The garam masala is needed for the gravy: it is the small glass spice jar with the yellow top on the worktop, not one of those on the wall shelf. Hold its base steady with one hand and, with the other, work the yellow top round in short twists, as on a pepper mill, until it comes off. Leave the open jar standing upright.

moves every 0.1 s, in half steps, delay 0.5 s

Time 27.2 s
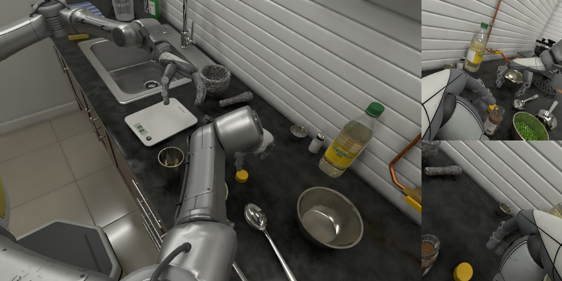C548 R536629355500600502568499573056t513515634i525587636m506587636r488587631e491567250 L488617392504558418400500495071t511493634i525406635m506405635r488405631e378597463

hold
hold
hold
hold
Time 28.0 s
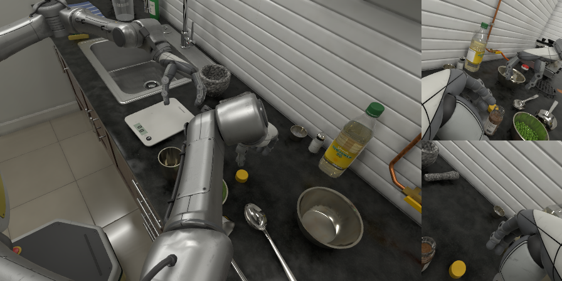C548 R535622352500600501568499573056t513515634i525587636m506587636r488587631e489565248 L488617392504558418400500495071t511493634i525406635m506405635r488405631e378597463

hold
hold
hold
hold
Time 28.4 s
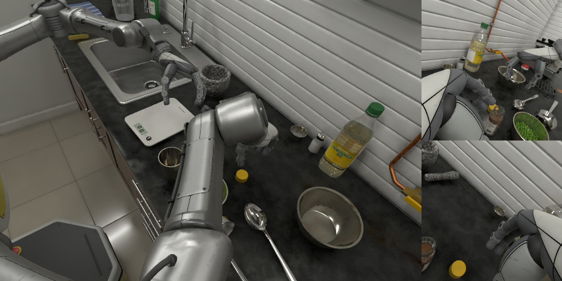C548 R535622352500600501568499573056t513515634i525587636m506587636r488587631e489565248 L488617392504558418400500495071t511493634i525406635m506405635r488405631e378597463

hold
hold
hold
hold
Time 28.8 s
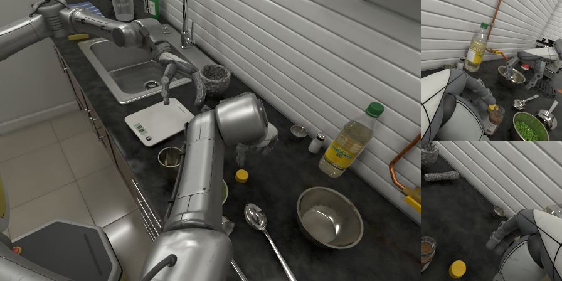C548 R535622352500600501568499573056t513515634i525587636m506587636r488587631e489565248 L488617392504558418400500495071t511493634i525406635m506405635r488405631e378597463

hold
hold
hold
hold
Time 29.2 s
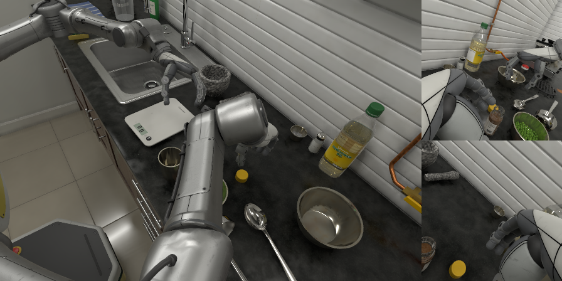C548 R535622352500600501568499573056t513515634i525587636m506587636r488587631e489565248 L488617392504558418400500495071t511493634i525406635m506405635r488405631e378597463

done
